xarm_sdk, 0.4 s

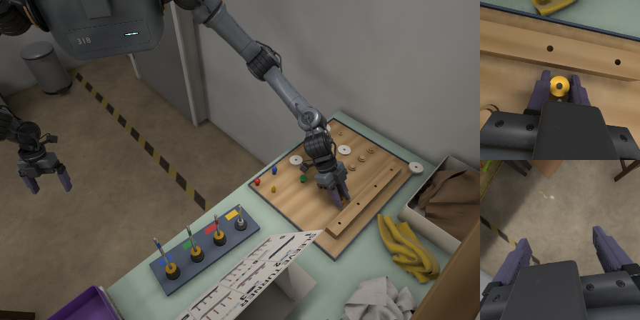R 303 -301 832, 25 -5 -97, -18 -98 0, 94. L 559 602 778, 55 31 -78, 49 -87 0, 30. Base. Camera 996 168 1632, -62 14 -77, 25 97 -2
right.set_servo_cartesian([303.2, -301.1, 831.5, 180.0, -14.7, -10.1])
right.set_gripper_position(850)
left.set_servo_cartesian([559.1, 601.6, 778.4, -179.6, -39.1, 28.8])
left.set_gripper_position(268)
base.move(0.0, 0.0, 0.0)

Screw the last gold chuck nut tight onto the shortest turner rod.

right.set_servo_cartesian([302.9, -301.1, 831.5, 180.0, -14.7, -10.1])
left.set_servo_cartesian([559.1, 601.8, 783.3, -179.7, -39.1, 28.9])
left.set_gripper_position(0)
